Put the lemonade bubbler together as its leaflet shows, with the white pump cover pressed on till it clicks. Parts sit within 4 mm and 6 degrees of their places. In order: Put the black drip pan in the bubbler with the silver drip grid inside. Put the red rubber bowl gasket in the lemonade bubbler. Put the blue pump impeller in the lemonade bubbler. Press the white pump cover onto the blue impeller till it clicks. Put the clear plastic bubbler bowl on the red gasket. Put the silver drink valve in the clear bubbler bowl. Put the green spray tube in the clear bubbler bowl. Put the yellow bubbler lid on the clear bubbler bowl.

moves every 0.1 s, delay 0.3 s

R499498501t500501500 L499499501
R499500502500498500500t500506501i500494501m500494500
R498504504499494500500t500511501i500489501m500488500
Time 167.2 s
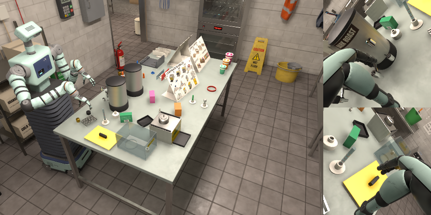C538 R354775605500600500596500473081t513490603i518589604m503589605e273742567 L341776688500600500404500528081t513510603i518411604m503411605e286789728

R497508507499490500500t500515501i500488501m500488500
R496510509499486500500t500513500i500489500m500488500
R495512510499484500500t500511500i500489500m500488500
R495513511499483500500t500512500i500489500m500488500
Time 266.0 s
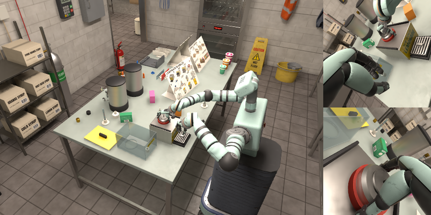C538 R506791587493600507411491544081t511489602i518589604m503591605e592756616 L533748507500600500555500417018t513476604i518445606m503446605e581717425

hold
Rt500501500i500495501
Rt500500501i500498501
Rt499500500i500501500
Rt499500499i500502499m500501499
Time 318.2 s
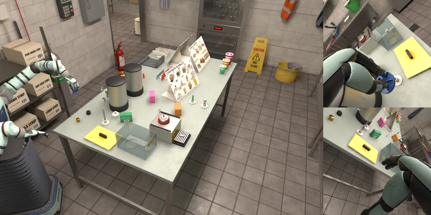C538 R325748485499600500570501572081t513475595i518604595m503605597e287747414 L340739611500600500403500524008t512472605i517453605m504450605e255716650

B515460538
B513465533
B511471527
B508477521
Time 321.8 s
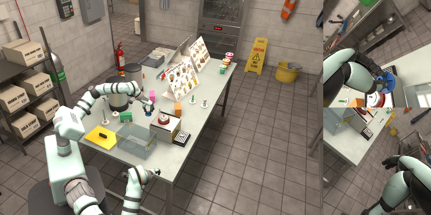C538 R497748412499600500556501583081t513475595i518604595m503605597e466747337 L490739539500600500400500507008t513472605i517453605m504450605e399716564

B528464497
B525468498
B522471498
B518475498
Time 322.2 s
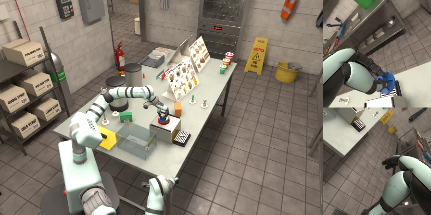C538 R517748401499600500557501582081t513475595i518604595m503605597e486747326 L511739528500600500400500508008t513472605i517453605m504450605e420716554

B515480499
B512485499
B509489499
B505493500
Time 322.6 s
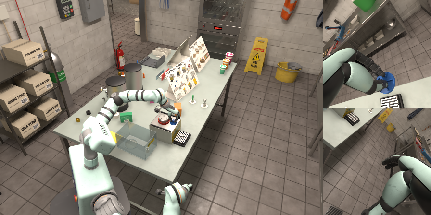C538 R528748394499600500557501582081t513475595i518604595m503605597e498747319 L523739522500600500400500508008t513472605i517453605m504450605e434716547

Lt500491497i500504499m500504498
hold
hold
hold
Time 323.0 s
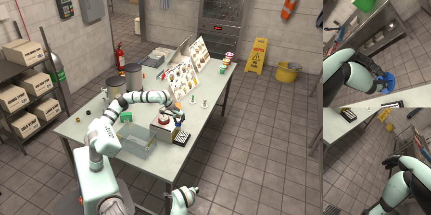C538 R533748392499600500558501582081t513475595i518604595m503605597e501747316 L528739519500600500400500509008t513472605i517453605m504450605e437716545

hold
hold
hold
hold
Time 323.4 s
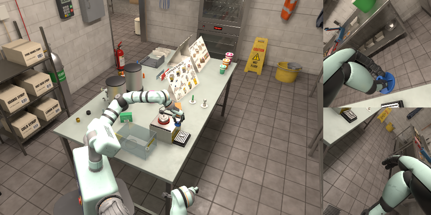C538 R532748392499600500558501582081t513475595i518604595m503605597e501747317 L527739519500600500400500509008t513471604i518453606m503450605e438716545

L494502511
L490507523500499499500
L487512534499498499500
L484515542499497499500
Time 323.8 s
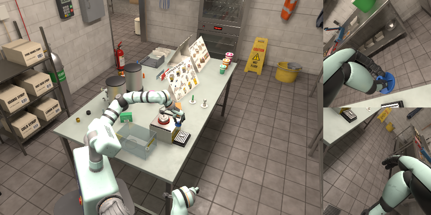C538 R532748392499600500558500582081t513475595i518604595m503605597e501747317 L527740521500600500400500509008t513471604i518453606m503450605e437717546

L483516545499497499500
L482516546500497499500
L482516546500497499500
L482516546500497499500
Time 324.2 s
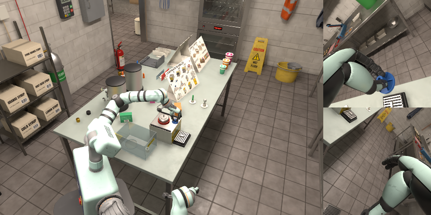C538 R532748392499600500558501582081t513475595i518604595m503605597e501747317 L522746536502600499400502505008t513471604i518453606m503450605e427722552

L483516547500497499500
L483516547500497499500
L483517546500497499500
L483518544500497499500e493507503
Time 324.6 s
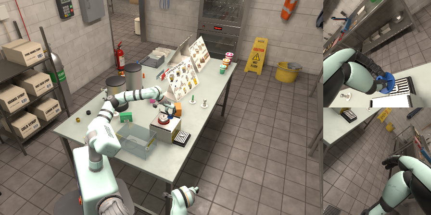C538 R532748392499600500558500582081t513475595i518604595m503605597e501747317 L514755560504600498400504500007t513471604i518453606m503450605e418728555

L484522540500497499500
L486524534500497499500
L491522522
L496518510
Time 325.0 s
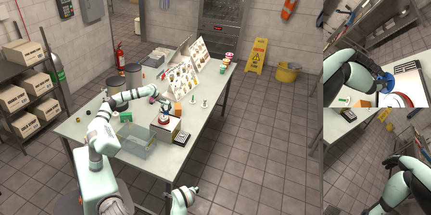C538 R532748392499600500558501582081t513475595i518604595m503605597e501747317 L508762577505600498400505497007t513471604i518453606m503450605e414732557

L498509503
hold
L499498498
hold
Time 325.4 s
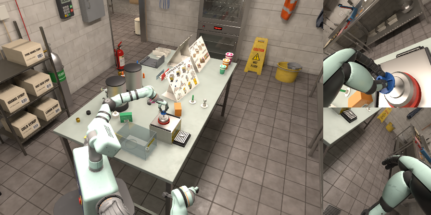C538 R532748392499600500558501582081t513475595i518604595m503605597e501747317 L505772586506600497400505495007t513471604i518453606m503450605e414736557

hold
L500500499
L501502499499500500500
L502503499
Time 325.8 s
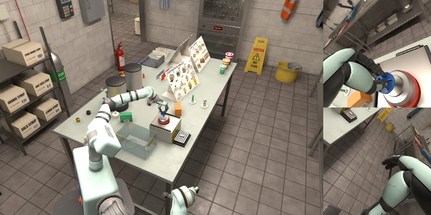C538 R532748392499600500558501582081t513475595i518604595m503605597e501747317 L505772586506600498400505495007t513471604i518453606m503450605e413736557

L501503498
L500502498500500501500
L499502499
L499503500
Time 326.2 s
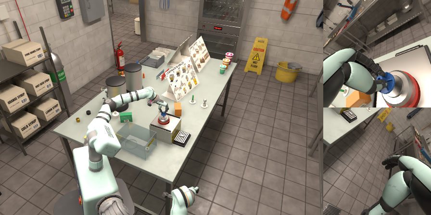C538 R532748392499600500558501582081t513475595i518604595m503605597e501747317 L506774586505600497400505494007t513471604i518453606m503450605e414737557

L499503499
L499503499
L499503500t499493498m500505498
L499503499
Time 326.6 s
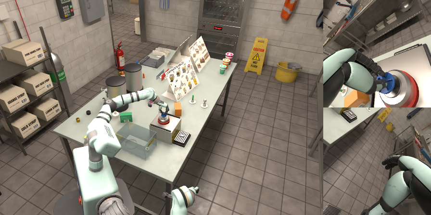C538 R532748392499600500558501582081t513475595i518604595m503605597e501747317 L506776586505600497400504494007t513471604i518453606m503450605e415737557

L499503499
L499503499
L499503499
hold
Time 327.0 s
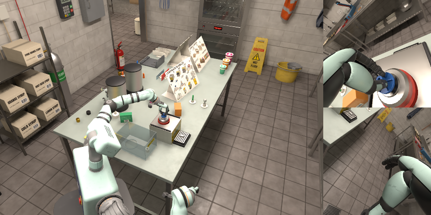C538 R532748392499600500558501582081t513475595i518604595m503605597e501747317 L506778586504600497400504494007t512471604i518453606m503450605e415738558

hold
hold
Lt500496499i500502499m500502499
Lt500501500i500501500m500501500
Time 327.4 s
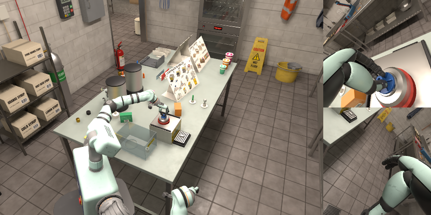C538 R532748392499600500558501582081t513475595i518604595m503605597e501747317 L506780586505600497400504494007t512471604i518454606m503450605e415739558

Li500499500m500499500
Lt500501500i500498500m500498500
Lt500502500i500497500m500497500
Lt500503500i500496500m500497500
Lt500508500i500489500m500492500
